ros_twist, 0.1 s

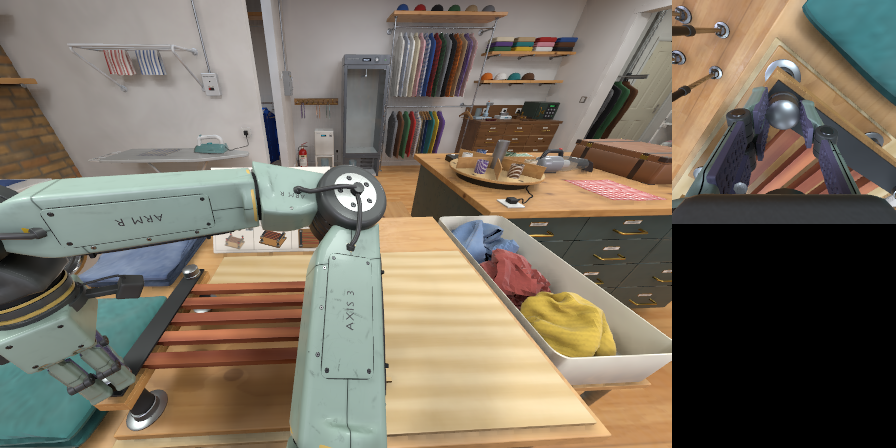R 498 231 160, 0 0 -100, 93 37 0, 29. Base. Camera 241 -28 511, 81 -26 -52, -31 -95 0

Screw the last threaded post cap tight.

twist: {linear: {x: 0.000, y: 0.000, z: 0.000}, angular: {x: 0.00, y: 0.00, z: 0.00}}
gripper: {position: 0.040}
cmd_vel: {linear: {x: 0.000, y: 0.000}, angular: {z: 0.00}}
